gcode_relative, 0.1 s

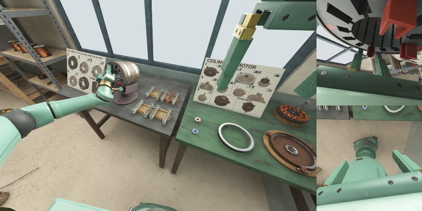R 324 -128 437, 0 0 -100, 0 -100 0, 110. L 704 415 242, 91 30 27, -5 75 -66, 30. Base. Camera 157 13 530, 70 12 -70, 16 -99 0

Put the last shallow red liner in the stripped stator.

T2 G91 G1 X-13.0 Y2.0 Z2.3 A-0.5 B0.2 C0.3 S30.3
